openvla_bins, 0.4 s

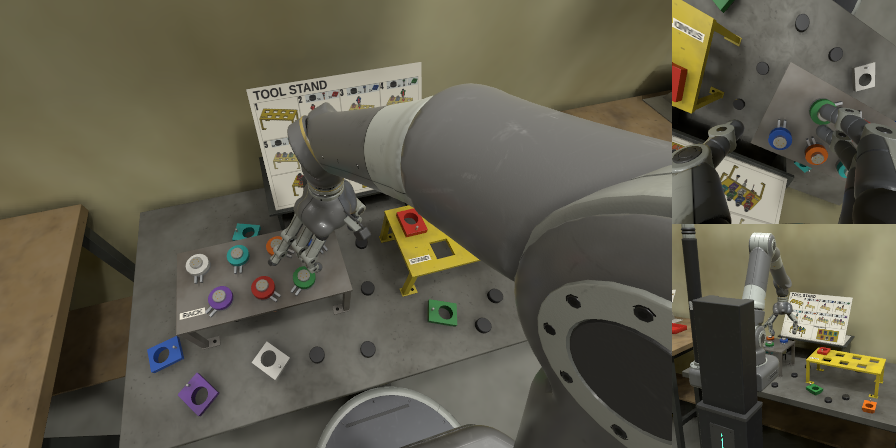R -15 34 674, 1 54 84, -77 54 -34, 99, tips 0 -67 176, 30 55 178, 0 55 178, -30 120 161. Base. Camera 839, 0 -54 -84

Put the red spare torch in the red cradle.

69 154 117 128 113 104 131 128 136 128 128 126 128 128 126 128 128 128 128 128 128 128
